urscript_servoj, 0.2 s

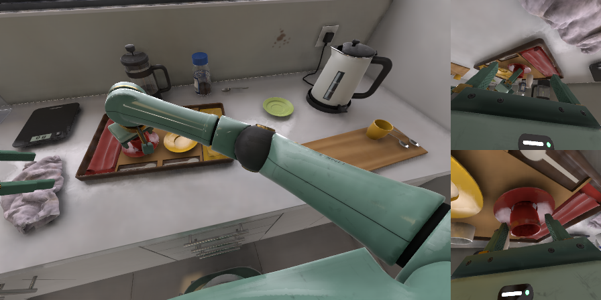R joints 76 -18 -65 56 64 -88 54, 581 190 54, 40 30 -86, -60 80 0, 76. L joints 101 95 -93 119 126 -62 -17, 446 366 131, 42 -49 -77, 76 65 0, 109. Torso joints 275. Base. Head -12 52. Camera 166 -15 452, 60 -13 -79, -21 -98 0
servoj([1.3293, -0.3104, -1.1357, 0.9699, 1.1179, -1.5413, 0.9422]) # right
rq_move(80) # right
servoj([1.7571, 1.6634, -1.6225, 2.0718, 2.2058, -1.0778, -0.2937]) # left
rq_move(3) # left
set_torso([0.275])
set_base([0.000, 0.000, 0.0000])
set_head([-0.2093, 0.9065])

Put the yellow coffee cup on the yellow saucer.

servoj([1.3553, -0.2908, -1.1009, 1.0576, 1.1716, -1.6566, 1.0089]) # right
rq_move(79) # right
set_base([0.000, 0.000, 0.0001])
set_head([-0.2103, 0.9065])
